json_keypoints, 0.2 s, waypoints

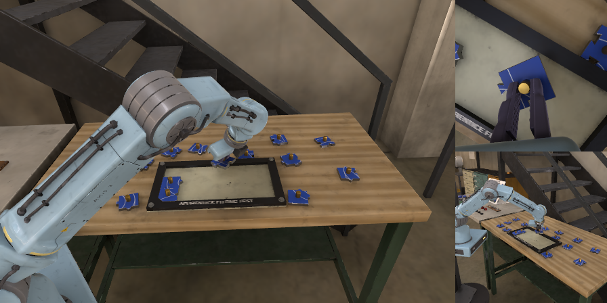R 655 91 78, -1 49 -87, 100 2 0, 13. Base. Camera 178 -485 594, 54 63 -56, 75 -66 -3
{"arm": {"points": [656.7, 32.4, 182.9, 639.0, 90.5, 78.1, 672.0, 91.1, 78.0]}, "base": [0.0, 0.0, 0.000]}

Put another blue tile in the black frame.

{"arm": {"points": [629.7, 81.2, 183.1, 603.7, 135.3, 78.7, 623.0, 140.5, 78.5]}}
